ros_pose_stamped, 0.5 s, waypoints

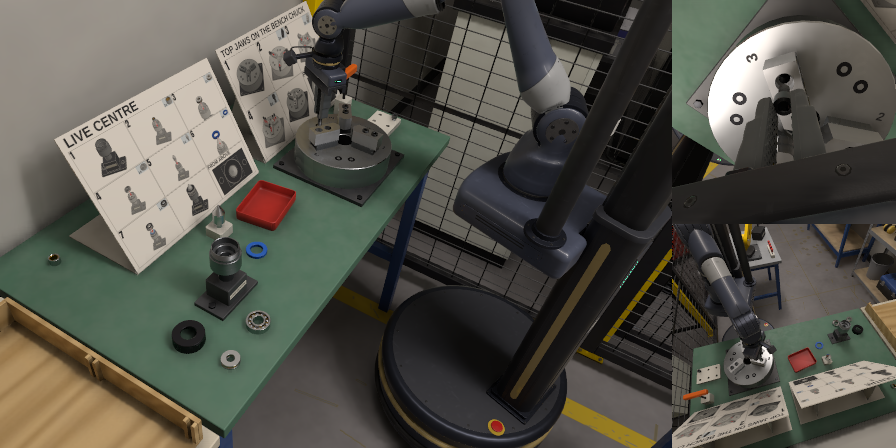R 500 292 178, 0 0 -100, 97 -23 0, 14. Base. Camera -291 1123 863, 47 -57 -67, -70 -71 11
pose: {position: {x: 0.5002, y: 0.2916, z: 0.1781}, orientation: {x: 0.785, y: 0.620, z: 0.001, w: 0.002}}
gripper: {position: 0.0138}
base: {forward: 0.0000, left: 0.0000, turn_left: 0.000}

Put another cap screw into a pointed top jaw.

pose: {position: {x: 0.5002, y: 0.2912, z: 0.1698}, orientation: {x: 0.785, y: 0.620, z: 0.002, w: 0.000}}
gripper: {position: 0.0098}
base: {forward: 0.0001, left: -0.0001, turn_left: 0.000}
